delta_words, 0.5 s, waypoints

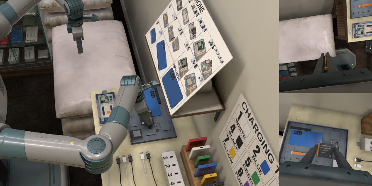R 93 1171 785, 32 94 6, 20 0 -98, 69. L -246 1079 1111, 0 100 0, 22 0 -98, 10. Base. Camera 1219, 4 79 62, 100 -5 0

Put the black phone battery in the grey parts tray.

R right 87 down 19 near 25 tipright 1 close 6 L right 0 tipaway 0 close 10 B500500500
